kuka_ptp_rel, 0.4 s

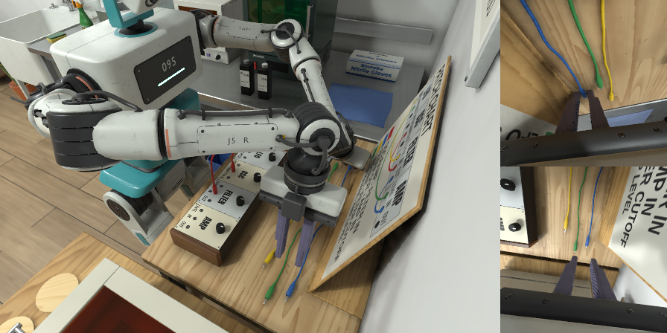R joints 111 22 -115 65 106 -91 -53, 576 -225 146, 0 -20 -98, 100 1 0, 28. L joints 95 2 -126 57 85 -91 -47, 590 208 20, 12 62 -77, -98 18 0, 19. Torso joints 358. Base. Camera 674 -510 657, -38 62 -69, 87 49 -4

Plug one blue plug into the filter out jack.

R: PTP_REL {A1 -0.05, A2 -0.09, A3 0.00, A4 -0.17, A5 0.01, A6 -0.03, A7 -0.07}
L: PTP_REL {A1 -0.47, A2 -0.11, A3 -0.10, A4 -0.10, A5 -0.30, A6 0.24, A7 0.32}
L: GRIP(0.0)
